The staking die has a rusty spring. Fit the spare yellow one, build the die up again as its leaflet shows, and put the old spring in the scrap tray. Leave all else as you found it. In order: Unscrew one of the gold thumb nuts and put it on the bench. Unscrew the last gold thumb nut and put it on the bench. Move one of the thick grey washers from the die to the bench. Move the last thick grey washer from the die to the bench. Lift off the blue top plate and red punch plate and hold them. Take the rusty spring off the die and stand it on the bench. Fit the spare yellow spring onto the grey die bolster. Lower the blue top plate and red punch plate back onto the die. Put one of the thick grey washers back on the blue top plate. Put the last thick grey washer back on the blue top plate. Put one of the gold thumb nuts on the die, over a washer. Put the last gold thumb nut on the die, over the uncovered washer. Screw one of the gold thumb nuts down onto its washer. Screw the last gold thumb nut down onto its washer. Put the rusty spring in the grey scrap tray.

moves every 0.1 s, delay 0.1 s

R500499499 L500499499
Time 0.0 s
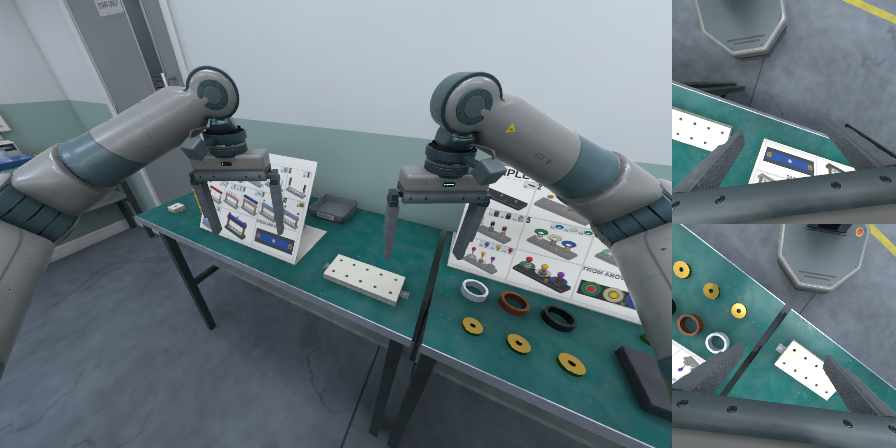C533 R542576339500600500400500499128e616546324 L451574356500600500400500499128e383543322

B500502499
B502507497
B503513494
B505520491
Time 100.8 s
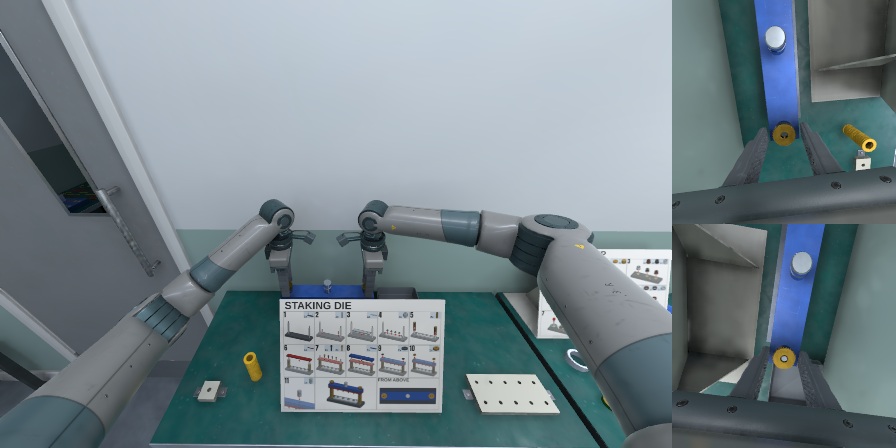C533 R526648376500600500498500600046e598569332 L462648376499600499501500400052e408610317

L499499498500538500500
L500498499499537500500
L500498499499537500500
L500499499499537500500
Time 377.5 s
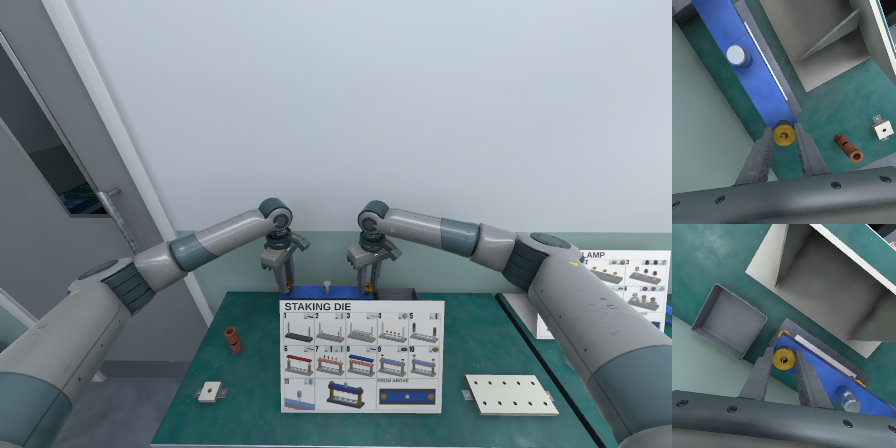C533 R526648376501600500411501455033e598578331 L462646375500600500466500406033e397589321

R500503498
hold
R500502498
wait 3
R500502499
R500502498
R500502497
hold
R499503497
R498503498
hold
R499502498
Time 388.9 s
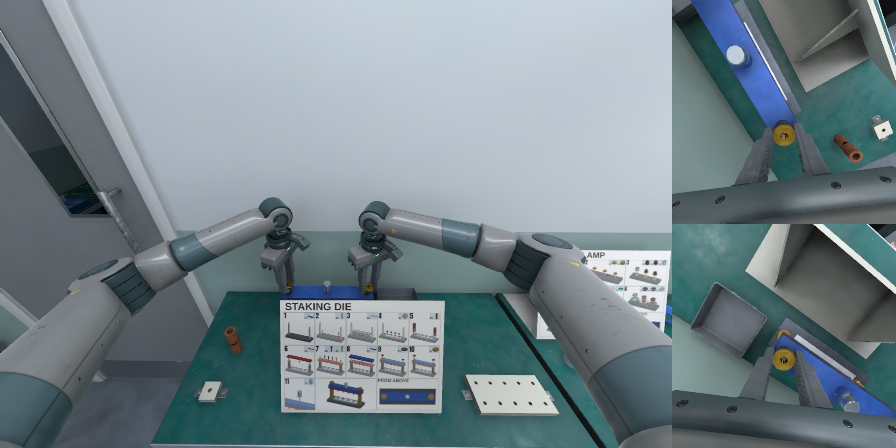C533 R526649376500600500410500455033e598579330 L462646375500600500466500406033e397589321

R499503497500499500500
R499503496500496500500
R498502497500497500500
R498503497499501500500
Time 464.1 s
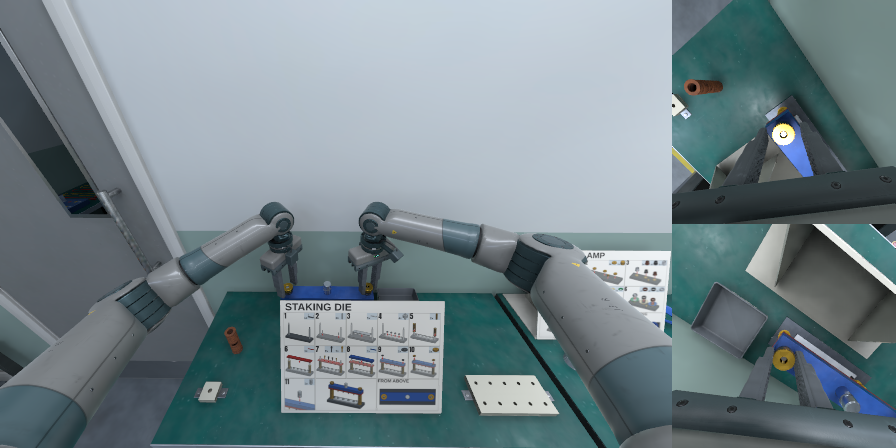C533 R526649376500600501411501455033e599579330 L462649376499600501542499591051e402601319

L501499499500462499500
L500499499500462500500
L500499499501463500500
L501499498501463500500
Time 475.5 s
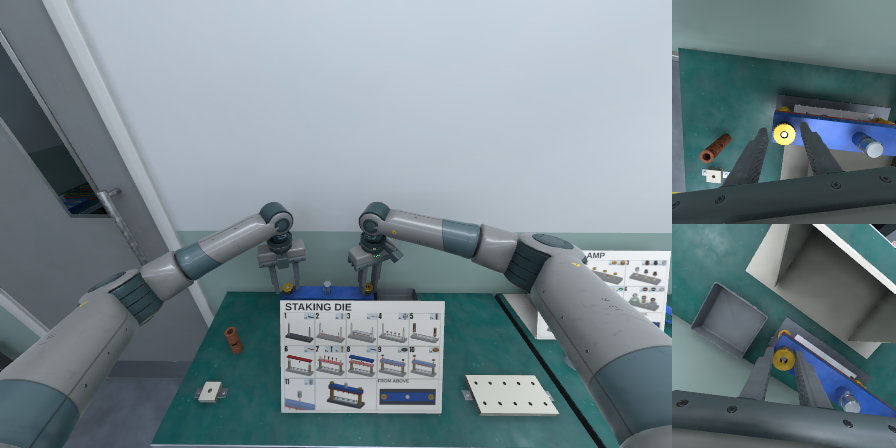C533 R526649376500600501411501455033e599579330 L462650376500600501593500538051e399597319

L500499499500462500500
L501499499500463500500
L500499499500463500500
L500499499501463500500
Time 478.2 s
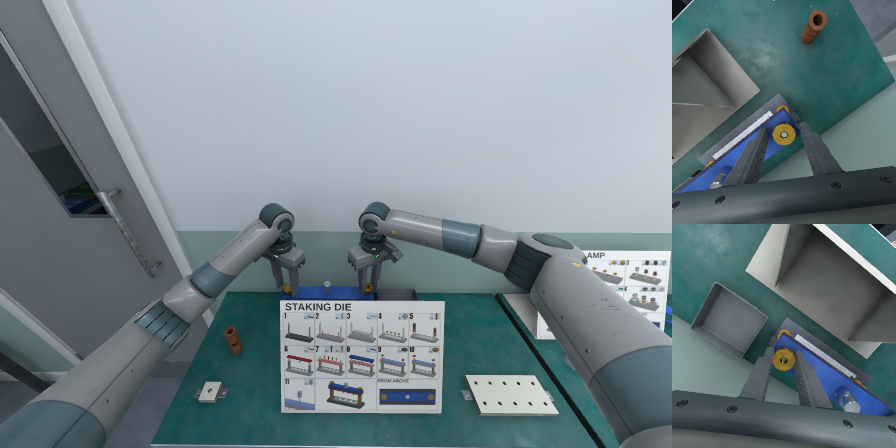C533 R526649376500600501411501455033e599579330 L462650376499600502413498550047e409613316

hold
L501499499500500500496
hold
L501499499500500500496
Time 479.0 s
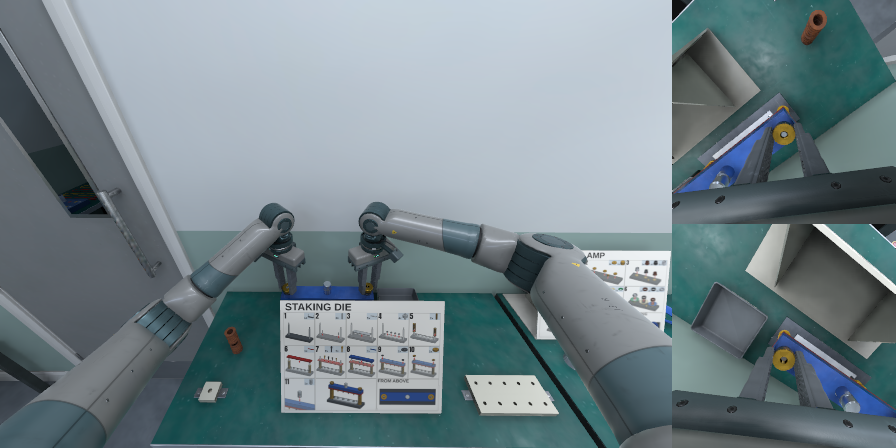C533 R526649376500600501411501455033e599579330 L462650376499600502413498550033e409613316

hold
hold
L500499499
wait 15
L500499499500505500500
L500499499500520500500
L500499499500535501500
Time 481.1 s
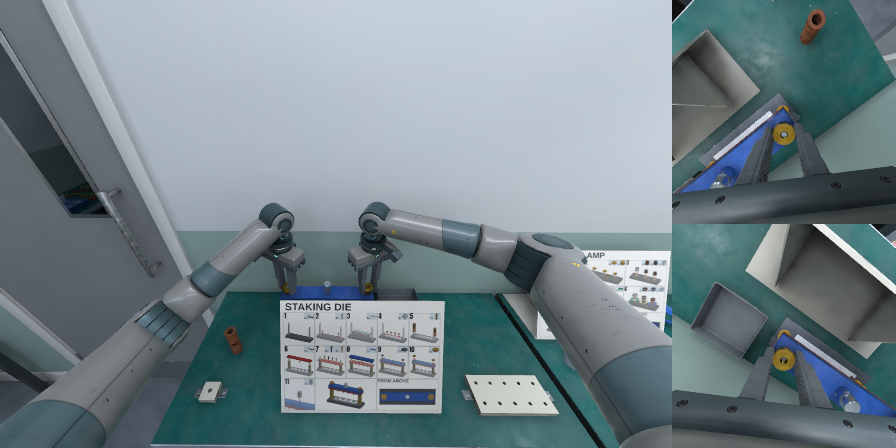C533 R526649376500600501411501455033e599579330 L462650376499600502415498553033e409613316

L500499499499545501500
L500499499499548501500
L500499499500548501500
L501499498500548501500
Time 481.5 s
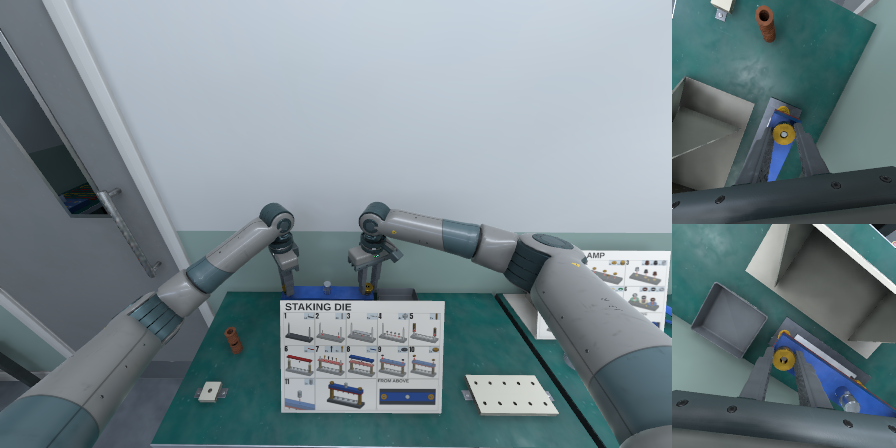C533 R526649376500600501411501455033e599579330 L462650376499600501461498592033e405608317

L501499498500548501500
L501499498500548501500
L501499498499549500500
L501499499499549500500
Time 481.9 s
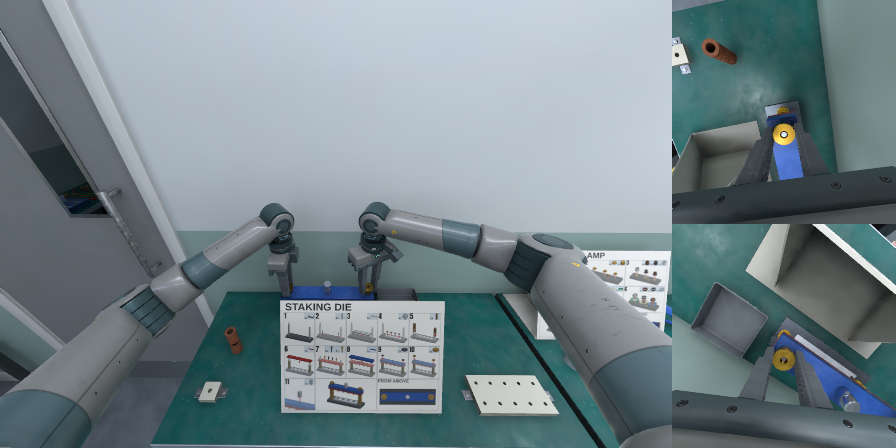C533 R526649376500600501411501455033e599579330 L462650376499600502519498598033e402603318

L501499499499549501500
L501499499499548501500
L500499499500549501500
L500498499500549500500
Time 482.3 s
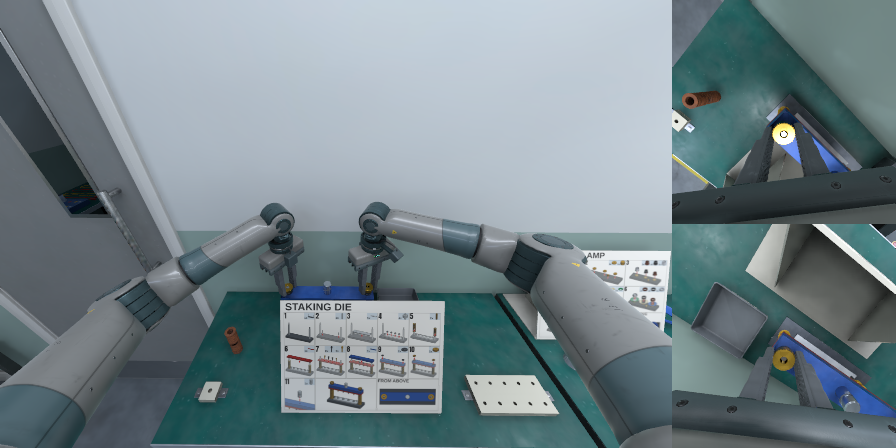C533 R526649376500600501411501455033e599579330 L462650376499600500571501570033e401599319

L500498499500549500500
L500498499500549500500
L500498499499549500500
L500498499499546501500
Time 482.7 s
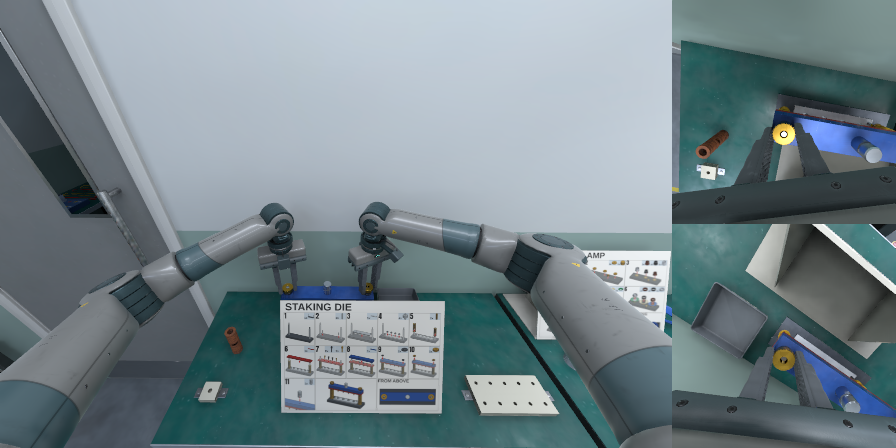C533 R526649376500600501411501455033e599579330 L462650376500600501597500525034e399596320

L500499499499536501500
L501499498500525501500
L501499499500519500500
L501499499500517500500
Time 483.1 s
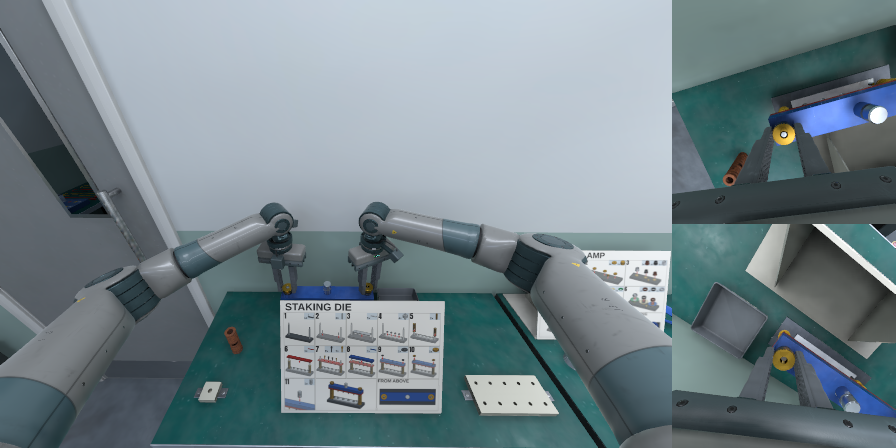C533 R526649375500600501411501455033e599579330 L462650376499600501599501484034e398593320

L501499499500517500500
L500499498500517501500
L500499498500517501500
L500499499500516500500
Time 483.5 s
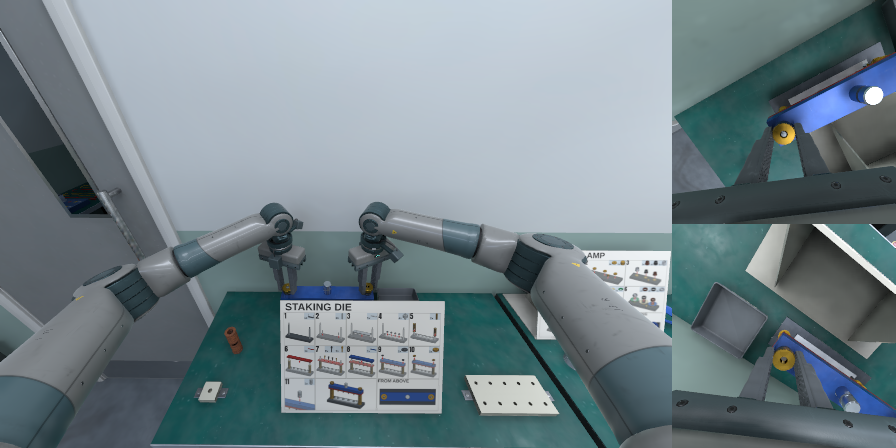C533 R526649376500600501411501455033e599579330 L462650375499600501592501462033e398592320

L501499500500514500500
L501499500500509500500
hold
hold
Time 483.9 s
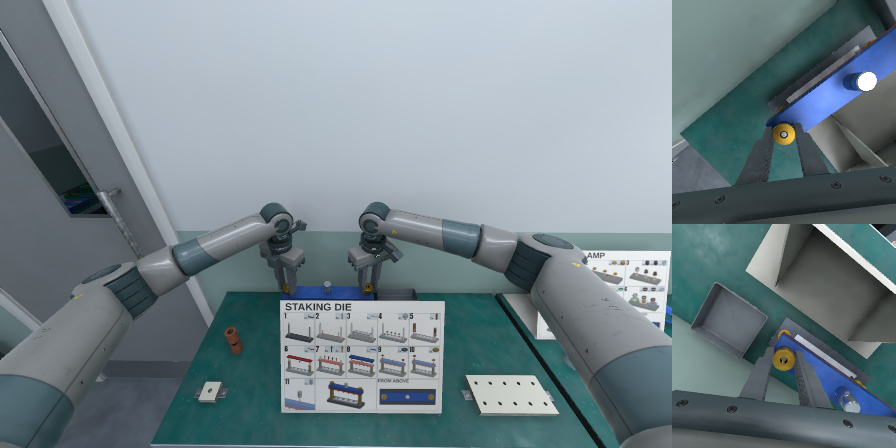C533 R526649376500600501411501455033e599579330 L462650376500600501587501451033e397591321

hold
L500499499500500500519
hold
hold
hold
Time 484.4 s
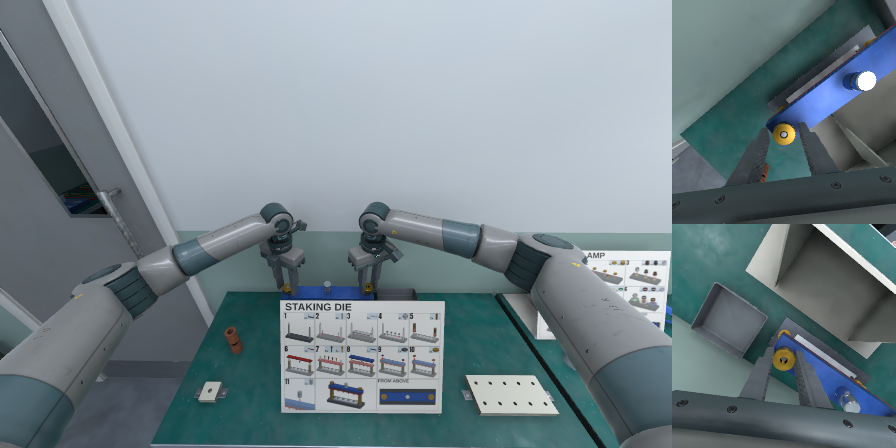C533 R526649376500600501411501455033e599579330 L462650376500600500587501451052e397591321

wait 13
L501499499500496500500
L501499499500485500500
L501499499501473500500
L501499499501465500500
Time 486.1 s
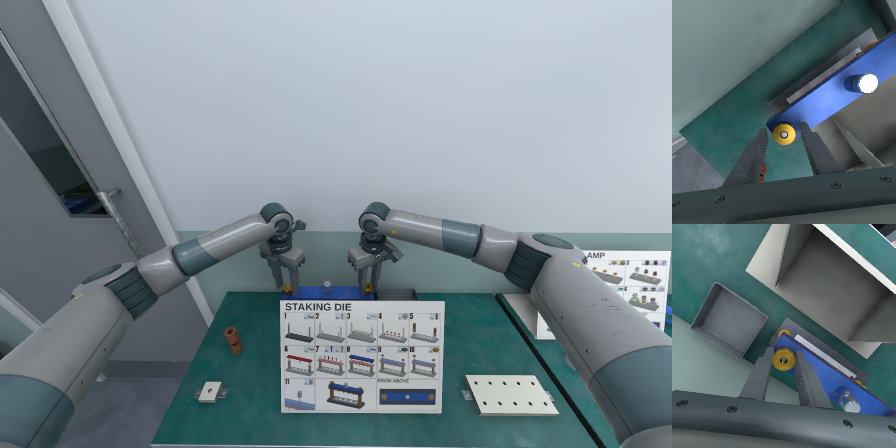C533 R526649376500600501411501455033e599579330 L462650376500600500590500457052e398592321

L501499498501463500500
L501499498500462499500
L501499499500463499500
L501499499500463500500
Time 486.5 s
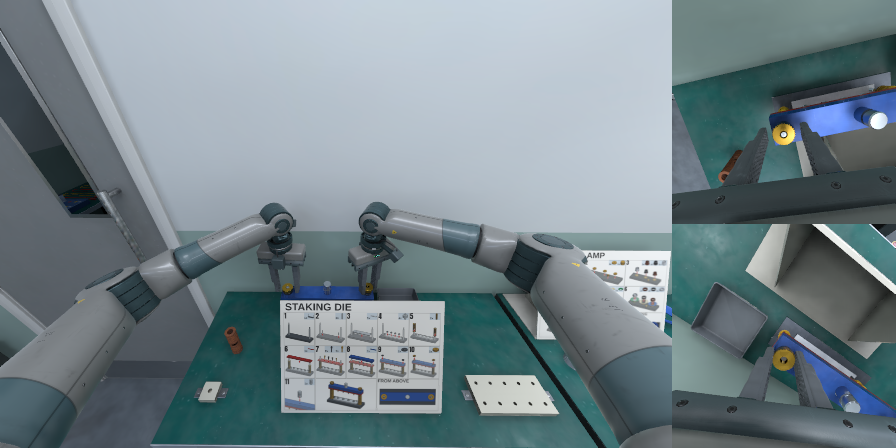C533 R526649376500600501411501455033e599579330 L462650376500600501600500499052e398594320

L501499499501463500500
L501500499501462500500
L500499499501462500500
L500499499500463500500
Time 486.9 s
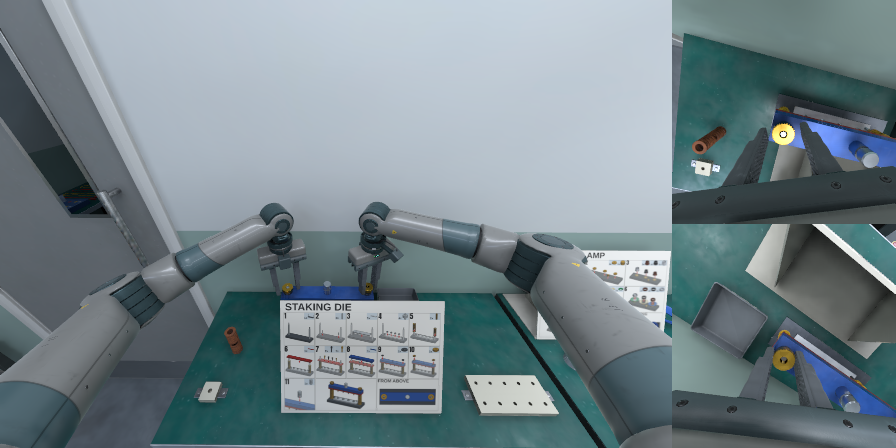C533 R526649375500600501411501455033e599579330 L462650376500600501590500544052e399597319

L500499499500463500500
L500499499500463500500
L500499499501462500500
L500499499501462499500
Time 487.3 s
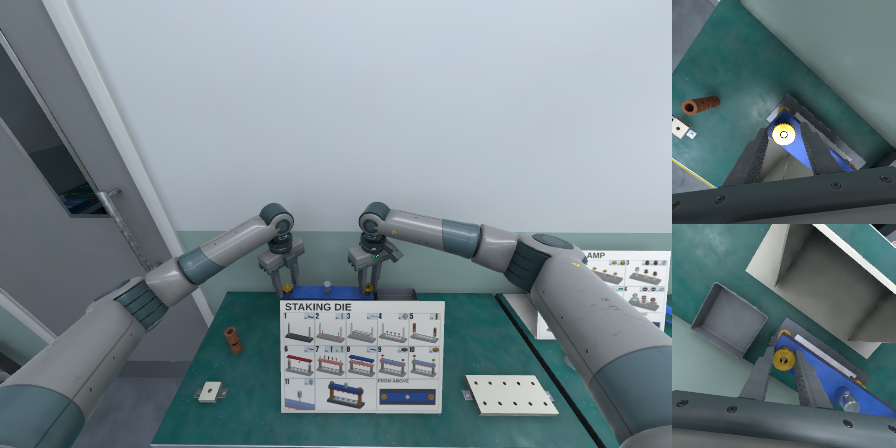C533 R526649376500600501411501455033e599579330 L462650376499600501560499580052e401600319

L500499498501463500500
L501499499500463500500
L501499499500463500500
L500499499500462500500
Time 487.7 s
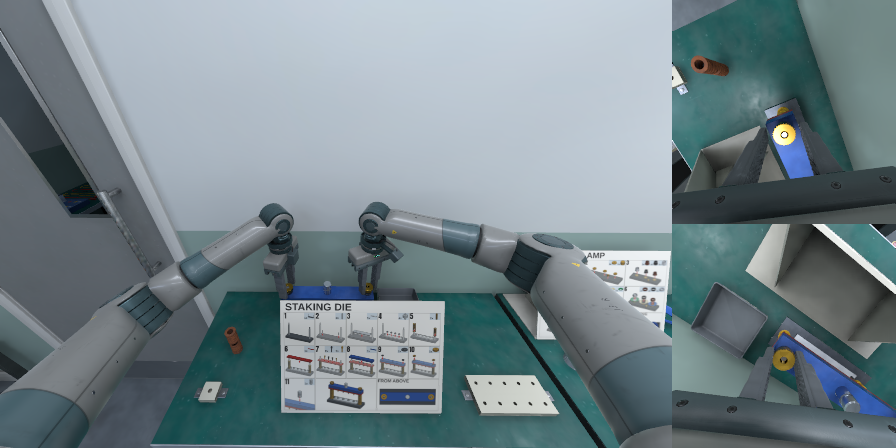C533 R526649376500600501411501455033e599579330 L462650376499600502513498599052e403604318

L500500498501462500500
L500499499501463500500
L501499499501463499500
L500499499500463499500
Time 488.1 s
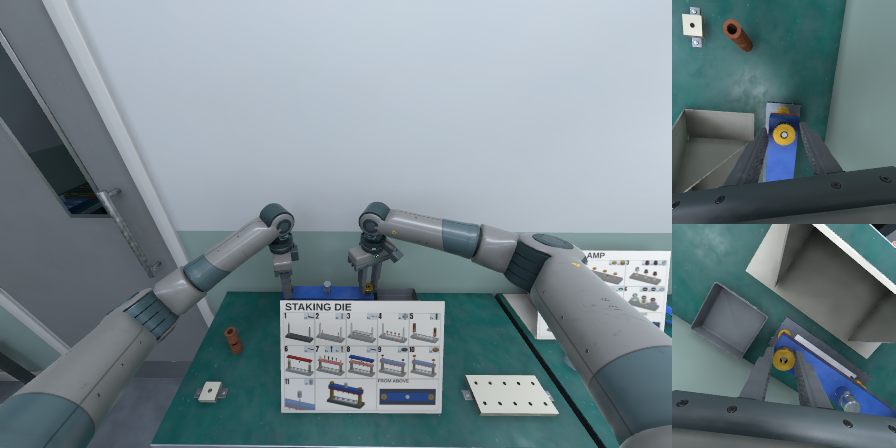C533 R526649376500600501411501455033e599579330 L462650376499600502472498596052e405607317

L500499499500462500500
L500499499500462500500
L501499499501463500500
L500499499501467500500
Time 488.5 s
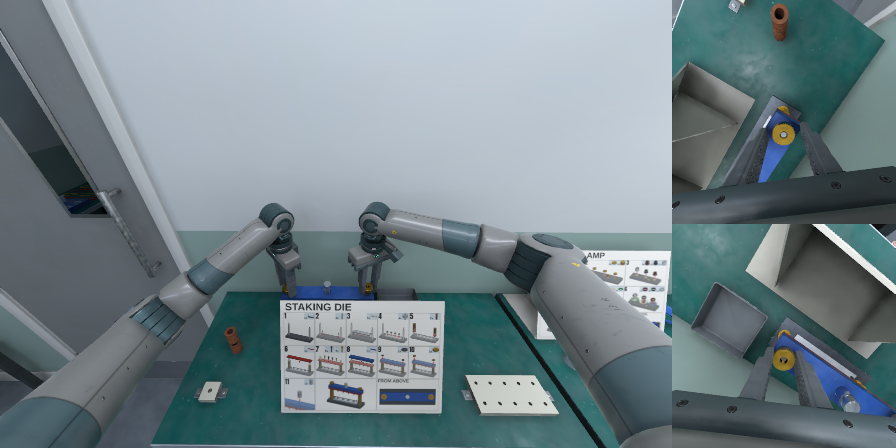C533 R526649376500600501411501455033e599579330 L462650376499600501428498569052e408612316

L500499498500478500500
hold
hold
L501499499
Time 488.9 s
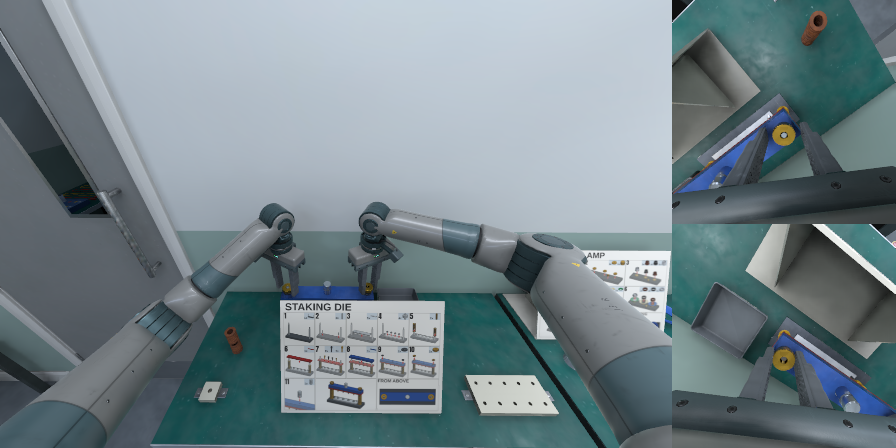C533 R526649376500600501411501455033e599579330 L462650376499600501413498549052e410613316

hold
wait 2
L501499499500500500496
hold
L500499499501500500496
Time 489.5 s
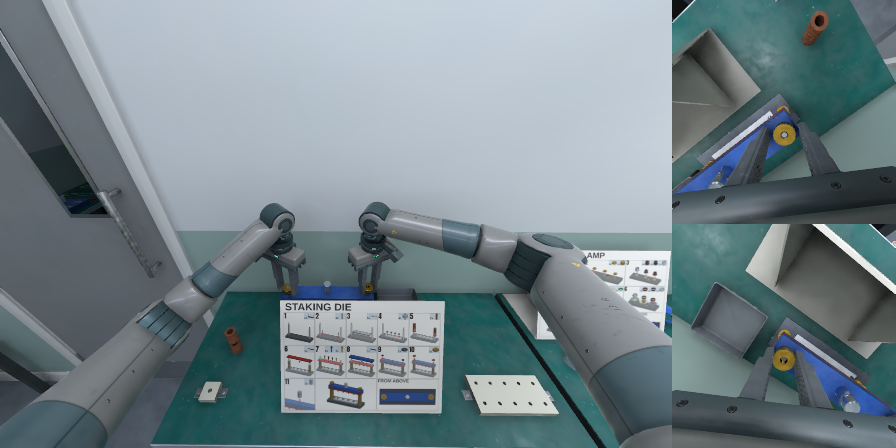C533 R526649376500600501411501455033e599579330 L462650376498600501413498549048e410613316

hold
L500499499500500500496
hold
L501499499500500500496
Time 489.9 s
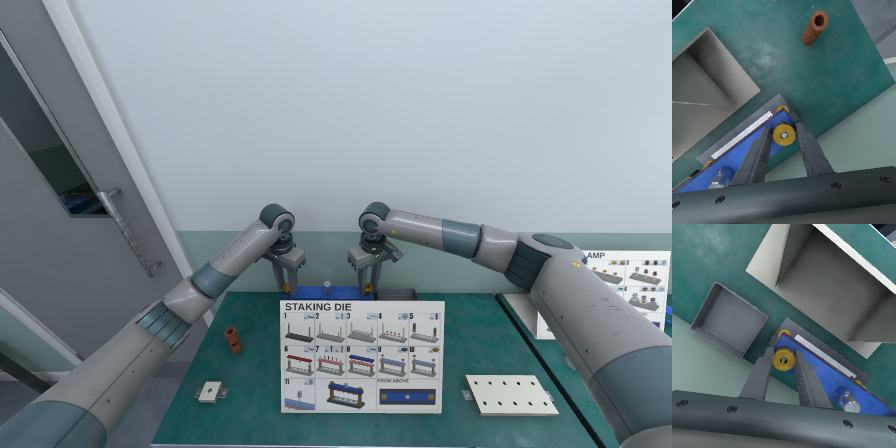C533 R526649376500600501411501455033e599579330 L462650376499600502413498549040e410614316

hold
L500499499500500500496
hold
L501499499500500500496
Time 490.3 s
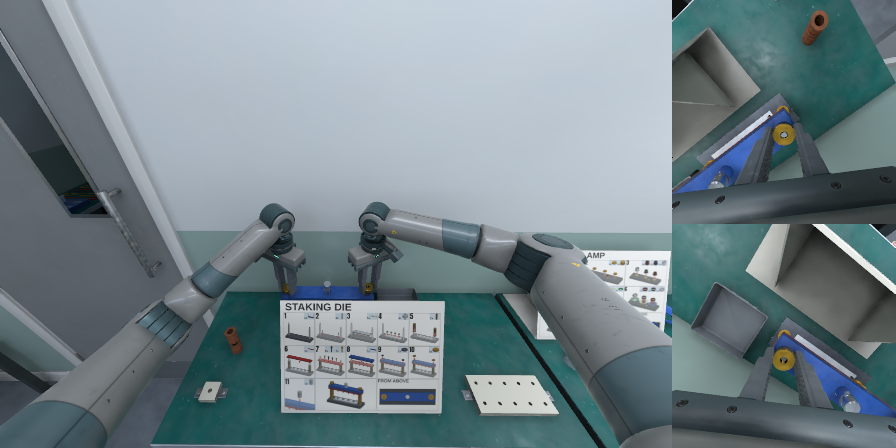C533 R526649376500600501411501455033e599579330 L462650376499600501413498549033e410613316

hold
hold
hold
hold
hold
hold
hold
L500499499
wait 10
L500499499500505500500
L501499499500520501500
L501499498500536501500
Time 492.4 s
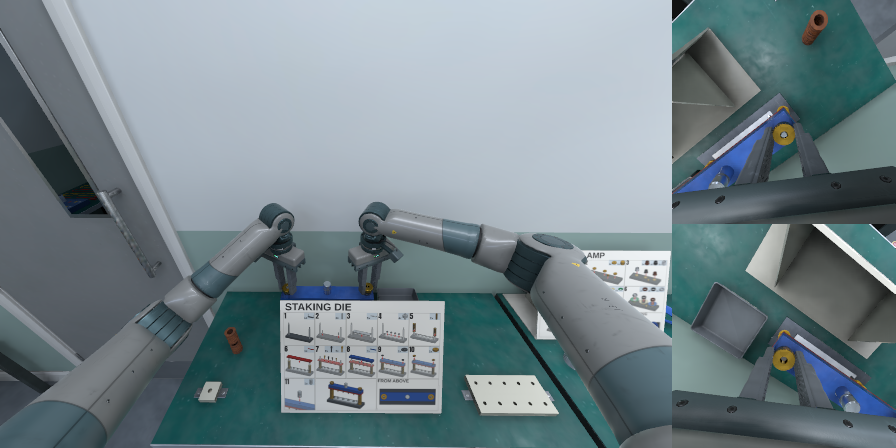C533 R526649376500600501411501455033e599579330 L462650376499600501416498555033e409613316

L500499498500543501500
L500499498500536501506
L501499499500526501500
L501499499500519501500
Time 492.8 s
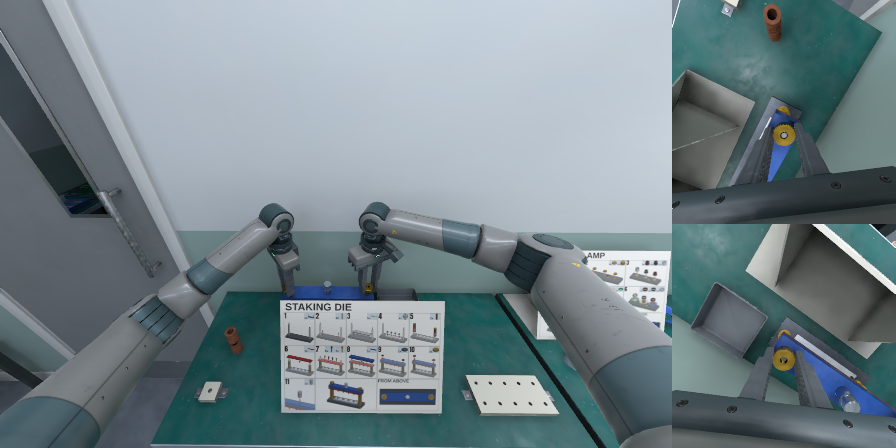C533 R526649376500600501411501455033e599579330 L462650376499600501448498585033e406609317

L501499499500516500500
L501499499501516500500
L500498499501517500500
L500498498500517501500
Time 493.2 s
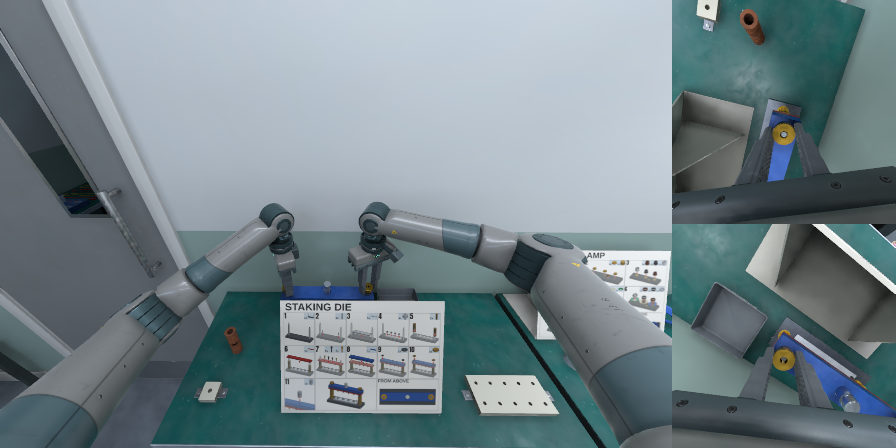C533 R526649375500600501411501455033e599579330 L462650376499600502465498594034e405608317

L500498499500517501500
L501498499500520501500
L501499499500530500500
L500499499500540500500
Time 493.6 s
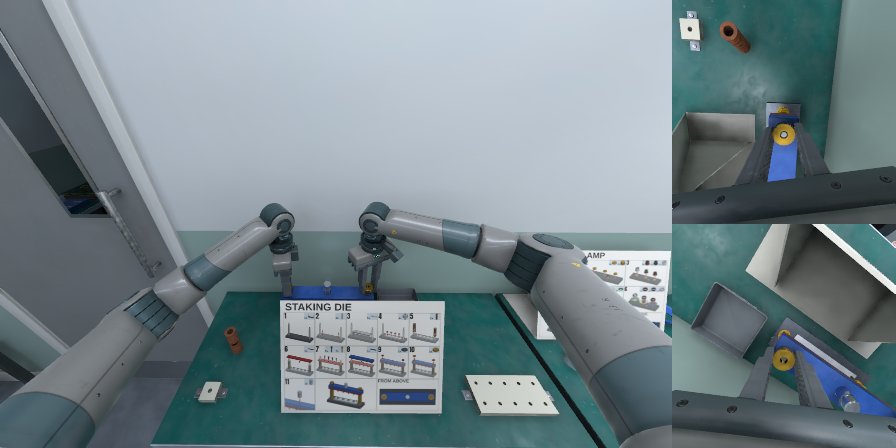C533 R526649375500600501411501455033e599579330 L462650376499600501485498599034e404606317

L500499499500546500500
L500499499500548500500
L500499499501549501500
L500499499500549500500
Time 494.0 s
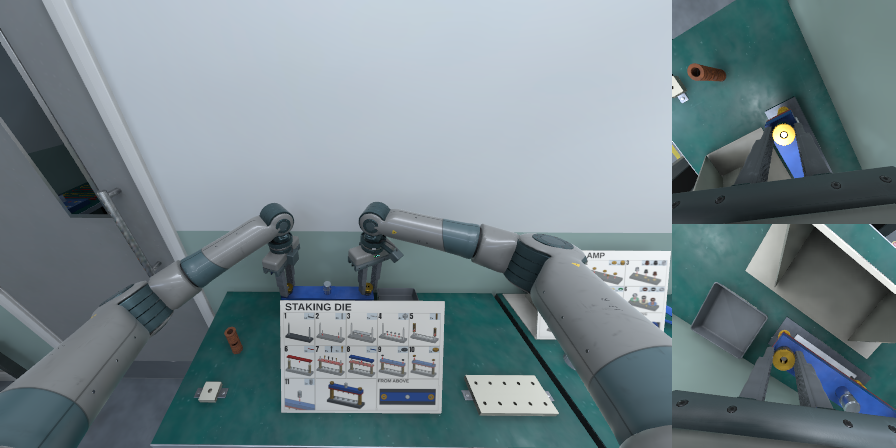C533 R526649376500600501411501455033e599579330 L462650376499600501546499589033e401601319

L500498499500549500500
L501499499500549500500
L501498499500549500500
L501499498500549500500
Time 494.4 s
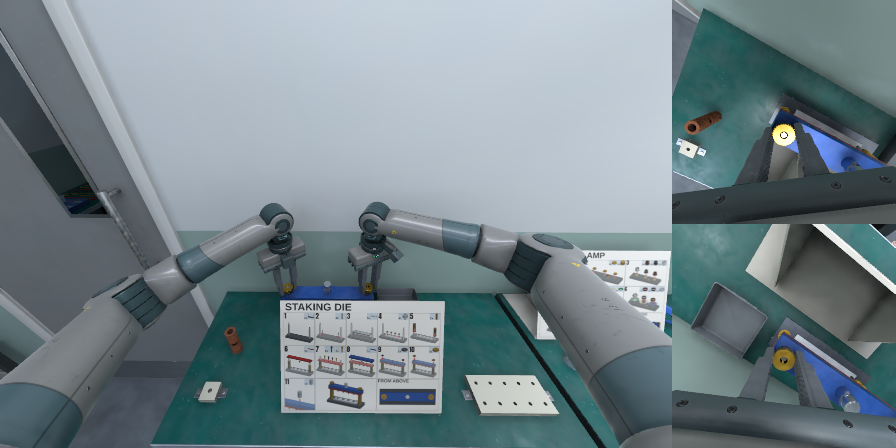C533 R526649375500600501411501455033e599579330 L462650376499600501584500554033e400598319

L500499499500549500506
L500499499500549501506
L500499499500549501500
L501498499499549501500
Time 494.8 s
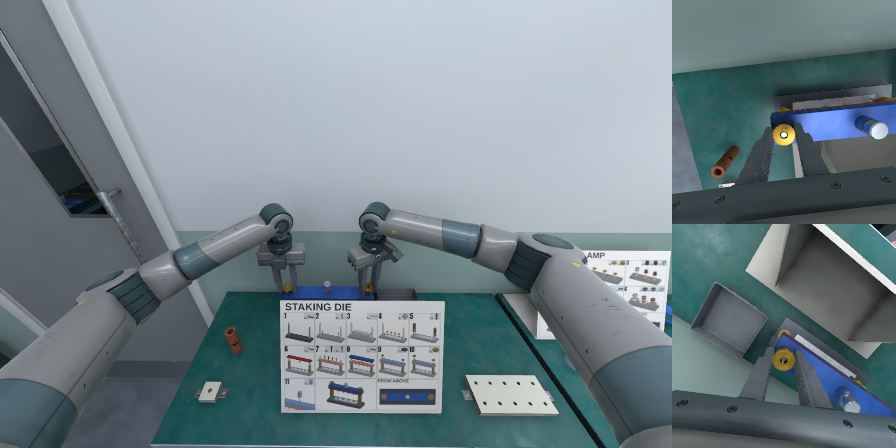C533 R526649376500600501411501455033e599579330 L462650376500600501599500490033e398594320

L501498499499544501500
L501498499499529500500
L501498499500514500500
hold
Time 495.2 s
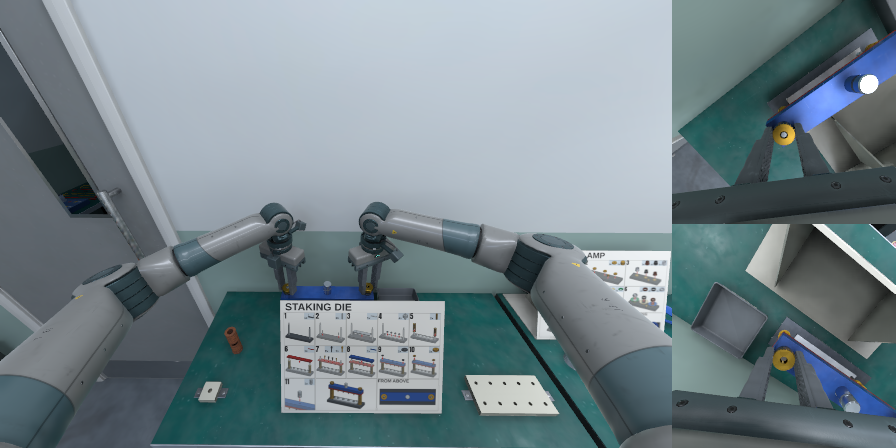C533 R526649375500600501411501455033e599579330 L462650376500600500588500452033e398592321

hold
L501499499500500500506
L501499499500500500519
hold
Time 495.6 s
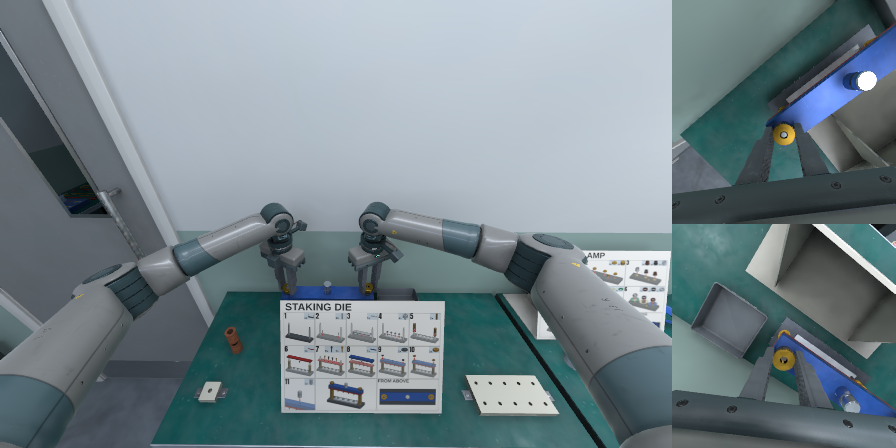C533 R526649375500600501411501455033e599579330 L462650376500600500587501451035e398592321

L500499499
hold
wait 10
L500499499500496500500
L500499499500485500500
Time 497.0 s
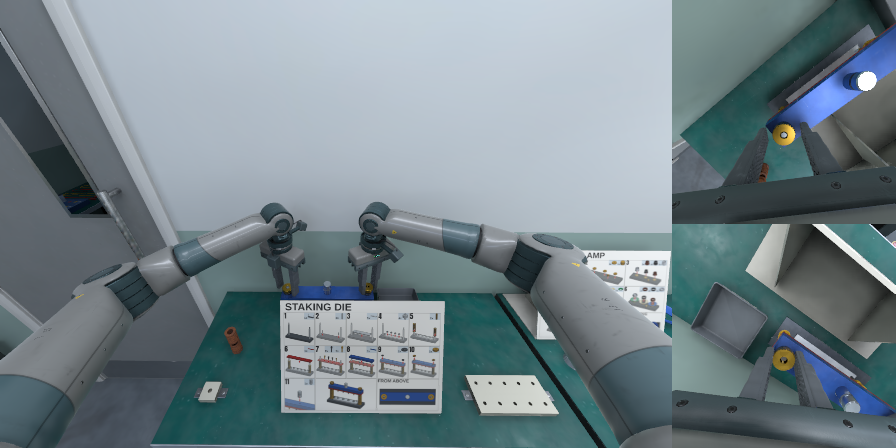C533 R526649376500600501411501455033e599579330 L462650376500600500587501451052e398592321

L501499499501473500500
L501499498501465500500
L501499498501463500500
L500499498500462499500
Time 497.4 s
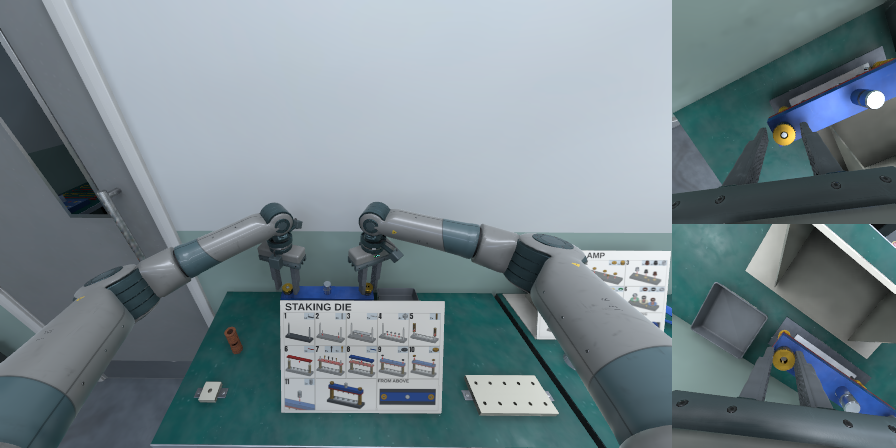C533 R526649375500600501411501455033e599579330 L462650376499600501597501476052e398593320

L500499499500463499500
L501499499500463500500
L501499499501463500500
L501500499501462500500
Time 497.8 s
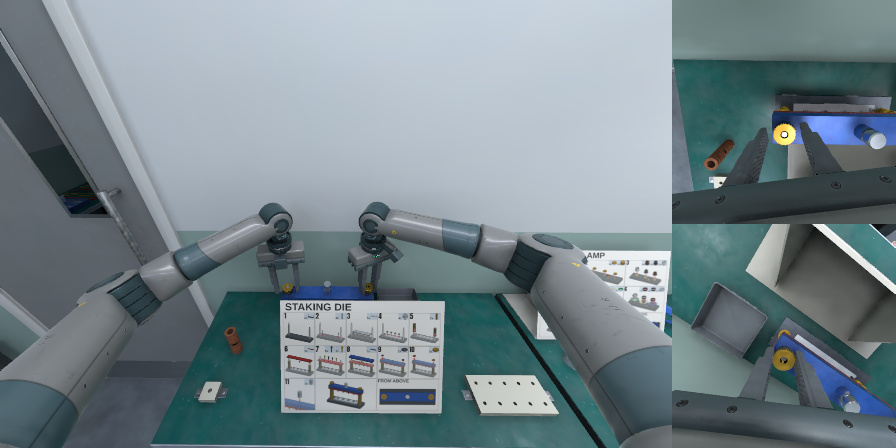C533 R526649376500600501411501455033e599579330 L462650376500600501596500528052e399597319

L500499500501462500500
L501499499500463500500
L501499499500463500500
L500499499500463500500
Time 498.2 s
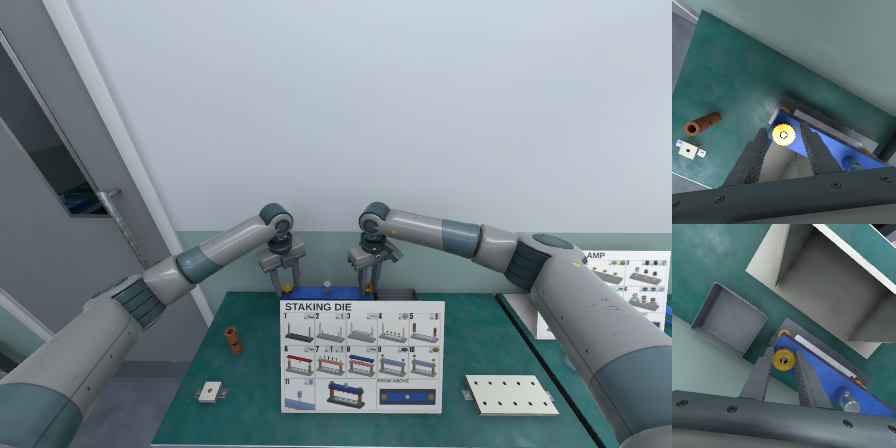C533 R526649376500600501411501455033e599579330 L462650376500600501573499568052e400600319

L500499499501462499500
L500499499501462499500
L500500499501462500500
L500499499500463500500
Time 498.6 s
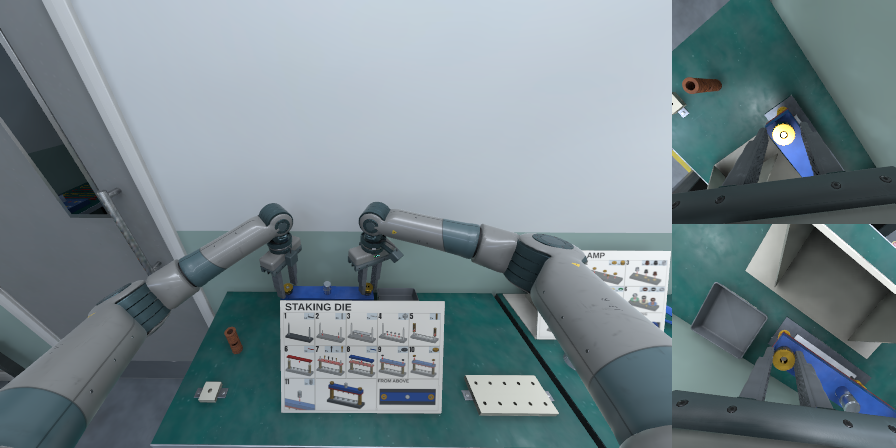C533 R526649375500600501411501455033e599579330 L462650376500600502540498592052e401602318

L501499499500463500500
L500499499500463500500
L501499499500463500500
L501499499501463500500
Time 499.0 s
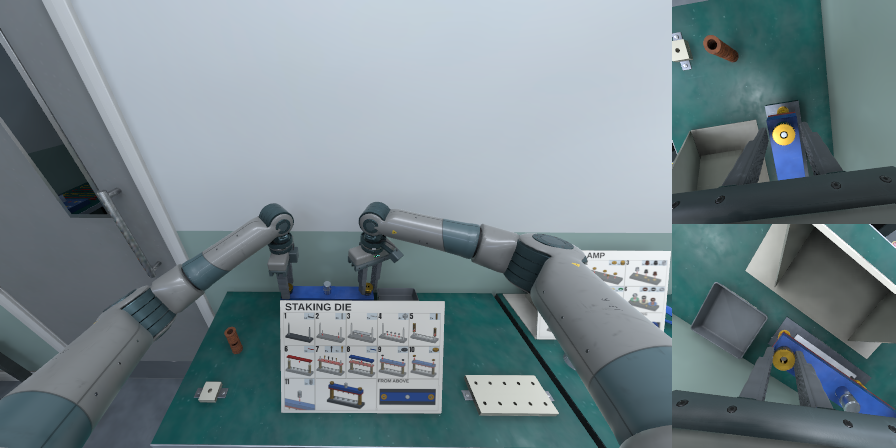C533 R526649376500600501411501455033e599579330 L462650376499600502489498599052e404606317

L501499498501462500500
L500499498501462500500
L499499499500462500500
L500499499500463499500
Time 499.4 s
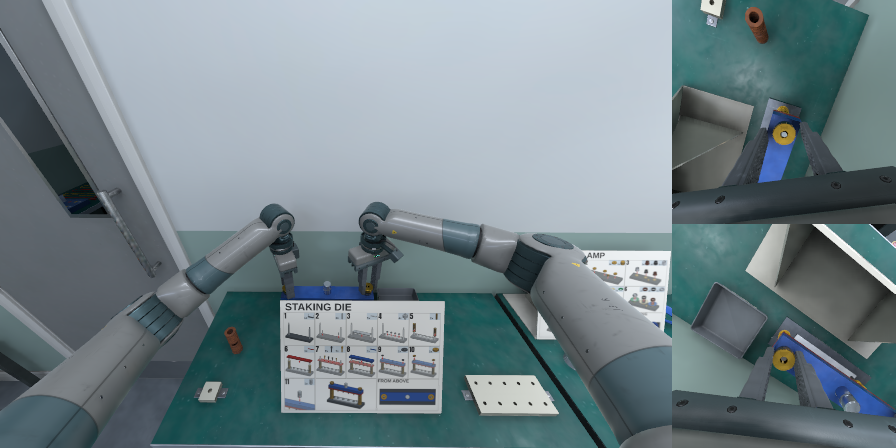C533 R526649376500600501411501455033e599579330 L462650376499600502446497584052e407610316

L500500499500463499500
L500499499501467500500
L500499499500478500500
hold
